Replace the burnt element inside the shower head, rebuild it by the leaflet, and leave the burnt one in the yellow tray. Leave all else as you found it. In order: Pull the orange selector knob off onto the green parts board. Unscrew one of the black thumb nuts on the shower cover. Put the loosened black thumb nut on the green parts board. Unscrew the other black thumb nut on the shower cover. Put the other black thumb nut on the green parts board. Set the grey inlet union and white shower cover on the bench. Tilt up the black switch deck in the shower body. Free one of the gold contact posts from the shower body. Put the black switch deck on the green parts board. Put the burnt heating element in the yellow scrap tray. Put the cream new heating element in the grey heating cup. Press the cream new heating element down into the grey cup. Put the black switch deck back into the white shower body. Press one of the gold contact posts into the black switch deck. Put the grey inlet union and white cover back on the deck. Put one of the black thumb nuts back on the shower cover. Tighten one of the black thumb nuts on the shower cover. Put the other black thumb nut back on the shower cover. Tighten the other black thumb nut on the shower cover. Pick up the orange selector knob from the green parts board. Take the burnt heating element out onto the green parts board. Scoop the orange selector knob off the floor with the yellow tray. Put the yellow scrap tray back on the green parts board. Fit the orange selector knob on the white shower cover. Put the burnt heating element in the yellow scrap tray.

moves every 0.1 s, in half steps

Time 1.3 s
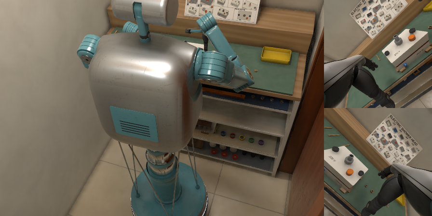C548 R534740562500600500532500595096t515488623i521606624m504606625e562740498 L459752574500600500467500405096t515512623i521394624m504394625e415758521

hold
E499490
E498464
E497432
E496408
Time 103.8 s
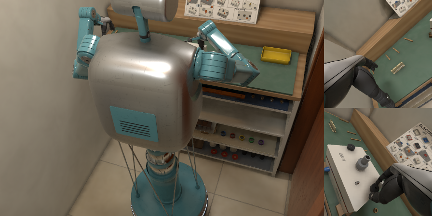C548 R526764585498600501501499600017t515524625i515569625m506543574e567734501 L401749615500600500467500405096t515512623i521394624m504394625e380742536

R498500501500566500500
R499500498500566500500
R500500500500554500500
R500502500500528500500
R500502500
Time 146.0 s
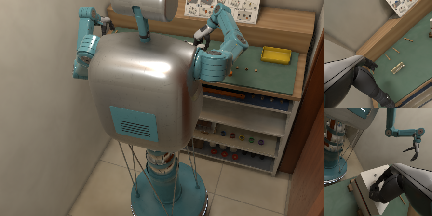C548 R527764585498600499400498491016t516526625i515569625m506545563e557715522 L401750616500600500467500405096t515512623i521394624m504394625e380742536

Rm500499506
Rm500500506
Rm500501504
Rm500501503
Rm500500502
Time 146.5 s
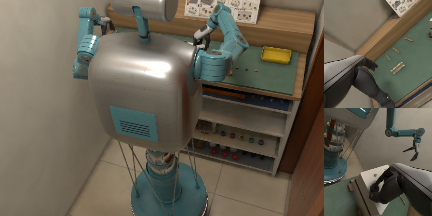C548 R527764585498600499400498491017t515525625i515569625m506545570e557715522 L401750616500600500467500405096t515512623i521394624m504394625e380742536

Rm500500502
Rm500500502
Rm500500502
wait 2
R500500500500508500500t500497500i500503500m500499501
R500500500500516500500
R501502497500524500500i500503500m500499501
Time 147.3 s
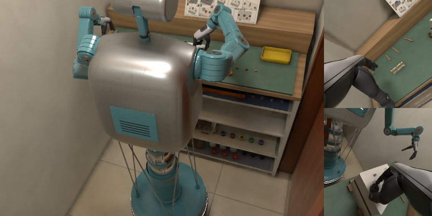C548 R526763585498600499400498496019t515523625i515571625m506544573e558716520 L401750616500600500467500405096t515512623i521394624m504394625e380742536

R502502499500530500500m500500501
R500500500500532500500
R500500500500534500500
R500502500500534500500
R500500500500534500500
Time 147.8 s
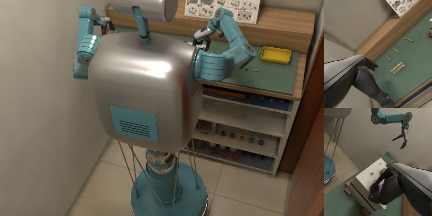C548 R527764585499600499403499524021t515522625i515572625m506544574e565721514 L401750616500600500467500405096t515512623i521394624m504394625e380742536

R498500501500534500500
R498500501500534500500
R498502501500534500500
R502502499500534500500
R502500499500534500500
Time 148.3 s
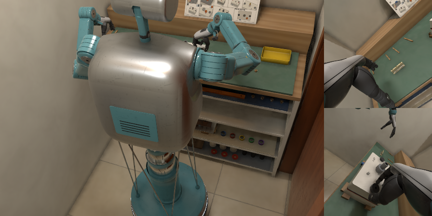C548 R526764585499600499415499553021t515522625i515572625m506544574e569725507 L401750616500600500467500405096t515512623i521394624m504394625e380742536

R502500499500534500500
R500500500500534500500
R500500500500534500500
R499500498500534500500
R497500499500534500500
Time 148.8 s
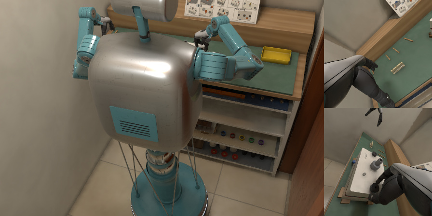C548 R527764585499600499435500576021t515522625i515572625m506544574e571728503 L401750616500600500467500405096t515512623i521394624m504394625e380742536

R498500501500534500500e504506489
R498500501499534498500
R500500500499534498500
R499502498500534500500
R500502500502534499500
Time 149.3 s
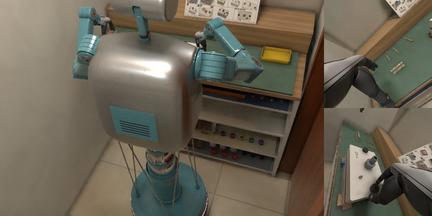C548 R526764585499600499461500592021t515522625i515572626m506544574e570731501 L401750616500600500467500405096t515512623i521394624m504394625e380742536

R500500500499534498500
R500500500499534498500
R499500498500534500500
R499500498500534500500
R498500501499532498500
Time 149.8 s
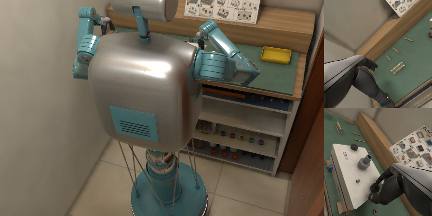C548 R526764585499600500491500600021t515522625i515572625m506544574e567734501 L401749615500600500467500405096t515512623i521394624m504394625e380742536

R498500501499526498500
R499500498500520500500
R499500498500512500500
hold
hold
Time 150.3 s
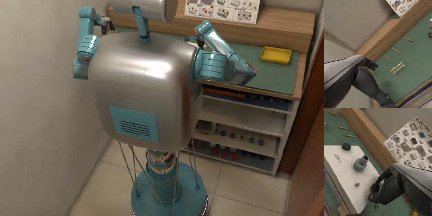C548 R526764585499600499507501600021t515522625i515572625m506544574e564735502 L401749615500600500467500405096t515512623i521394624m504394625e380742536

hold
R504500503
R504500505501498497500
hold
hold
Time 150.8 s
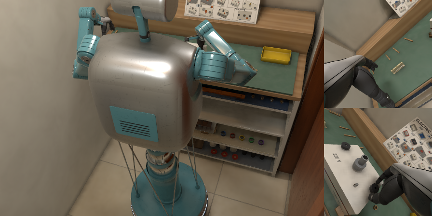C548 R527764585501600500506500600021t515522625i515572625m506544574e564735502 L401750616500600500467500405096t515512623i521394624m504394625e380742536

hold
Rt500506500i500495500
hold
Rt500506500i500494500
Rt500501500i500494500
Ri500494500
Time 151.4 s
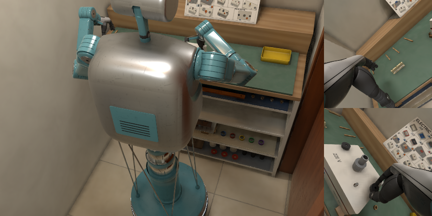C548 R527764585501600500506500600014t515526625i515566626m506544574e564735502 L401749615500600500467500405096t515512623i521394624m504394625e380742536

Rt500502499i500499499
Rt501506498i501495498m500500499
Rt501511498i501492498m500500497
Rt501513497i502489497
Rm500500497
Rm500500497
Ri501490497m500500497
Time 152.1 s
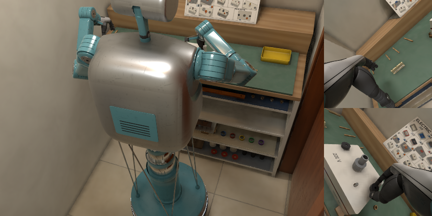C548 R527764585501600500506500600012t515527624i516564625m507544570e564735502 L401749616500600500467500405096t515512623i521394624m504394625e380742536

Rm500500497
hold
Rm500500497
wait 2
Rm500500497
hold
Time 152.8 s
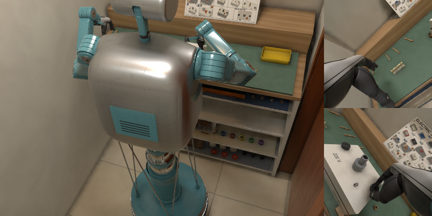C548 R527764585501600500506500600012t515528624i515564625m507544565e564735502 L401749615500600500467500405096t515512623i521394624m504394625e380742536

hold
hold
hold
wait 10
R500500500500494500500
R500500500500482500500
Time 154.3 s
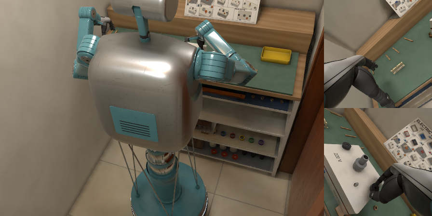C548 R527764585501600500503500600012t515528624i515565625m507544563e564735502 L401749616500600500467500405096t515512623i521394624m504394625e380742536

R500500500500472500500
R500500500500468500500
R500500500498468501500
R500500500498468501500
R500500500500466500500
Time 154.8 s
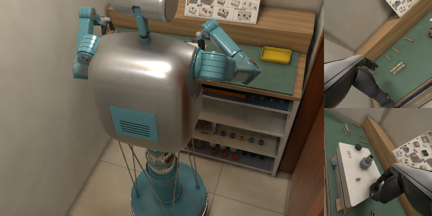C548 R527764585501600499475501597011t516528624i515565625m507544563e568732501 L401750616500600500467500405096t515512623i521394624m504394625e380742536

R500500500500466500500
R500500500500468500500
R500500500500468500500
R500500500501468502500
R500500500498468501500
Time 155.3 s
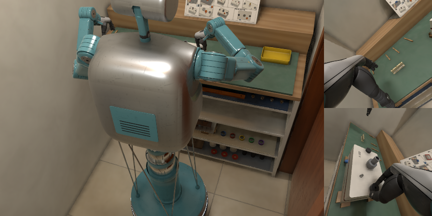C548 R527764585501600500448500585011t516528624i515565625m507544563e571729502 L401750616500600500467500405096t515512623i521394624m504394625e380742536

R502500499498468501500
R500500500500468500500
R500500500500468500500
R500500500500468500500t499510497m500501499
R500500500500468500500
